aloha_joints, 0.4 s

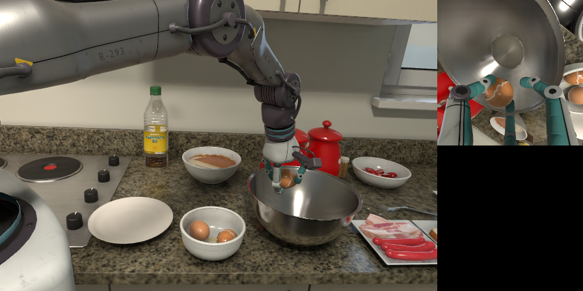R joints 0 69 56 36 -137, 626 -1 152, 32 0 -95, -69 68 -24, 45, tips 0 -32 123, 21 12 122, -27 16 123. Torso joints 855. Camera 55 -292 458, 71 61 -35, 66 -75 6
[0.004, 1.209, 0.976, 0.627, -2.397, 0.37, 0.000, -0.032, 0.123, 0.021, 0.012, 0.122, -0.027, 0.016, 0.123, 0.855]

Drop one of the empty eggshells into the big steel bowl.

[0.024, 1.313, 0.901, 0.539, -2.418, 0.44, 0.000, -0.036, 0.123, 0.025, 0.015, 0.122, -0.031, 0.018, 0.123, 0.855]
